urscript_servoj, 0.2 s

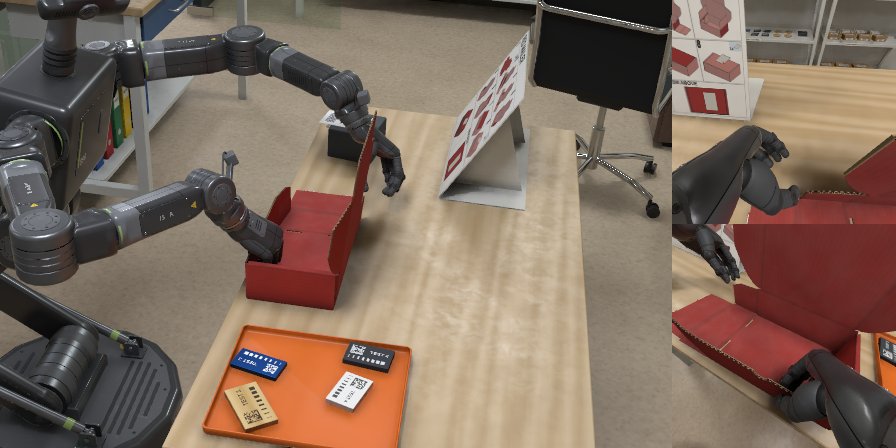R joints 107 64 -95 115 82 -56 60, 506 -192 39, -18 37 -91, 98 6 -17, 0, tips 15 40 124, 20 53 125, 4 53 125, -13 51 121, -28 50 109. L joints 106 24 -94 65 85 -54 75, 715 65 66, -4 -57 -82, -93 -29 24, 43, tips 15 -19 124, 21 -76 125, 5 -78 125, -12 -75 121, -27 -90 109. Torso joints 156. Base. Camera 786 -1613 1017, -8 84 -53, 99 12 4
servoj([1.8662, 1.1084, -1.6562, 2.0040, 1.4363, -0.9781, 1.0481]) # right
rq_move(255) # right
set_thumb([0.015, 0.040, 0.124]) # right
set_index([0.020, 0.053, 0.125]) # right
set_middle([0.004, 0.053, 0.125]) # right
set_ring([-0.013, 0.051, 0.121]) # right
set_little([-0.028, 0.050, 0.109]) # right
servoj([1.8528, 0.4227, -1.6394, 1.1327, 1.4867, -0.9397, 1.3141]) # left
rq_move(142) # left
set_thumb([0.015, -0.019, 0.124]) # left
set_index([0.021, -0.076, 0.125]) # left
set_middle([0.005, -0.078, 0.125]) # left
set_ring([-0.012, -0.075, 0.121]) # left
set_little([-0.027, -0.090, 0.109]) # left
set_torso([0.156])
set_base([0.000, 0.000, 0.0000])

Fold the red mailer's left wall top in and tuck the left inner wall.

servoj([1.8596, 1.1085, -1.6618, 2.0015, 1.4378, -0.9785, 1.0488]) # right
set_thumb([0.017, 0.077, 0.104]) # right
set_index([0.019, 0.034, 0.116]) # right
set_middle([0.005, 0.046, 0.122]) # right
set_ring([-0.011, 0.044, 0.118]) # right
set_little([-0.028, 0.051, 0.109]) # right
servoj([1.8534, 0.4135, -1.6393, 1.1285, 1.4837, -0.9409, 1.3206]) # left
rq_move(159) # left
set_thumb([0.015, -0.021, 0.124]) # left
set_index([0.021, -0.071, 0.125]) # left
set_middle([0.004, -0.073, 0.125]) # left
set_ring([-0.012, -0.071, 0.121]) # left
